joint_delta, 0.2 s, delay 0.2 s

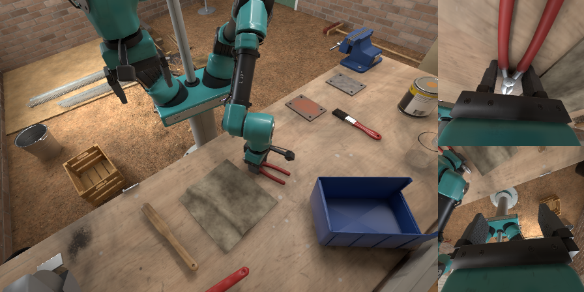R joints -19 18 80 -19 89 21, 572 -246 396, 0 0 -100, 0 -100 0, 94. L joints -24 52 92 -25 47 -105, 657 4 12, 0 0 -100, 52 -85 0, 47. Camera 1025 -245 680, -60 19 -78, 43 90 -11

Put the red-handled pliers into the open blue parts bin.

L496488492507518493490
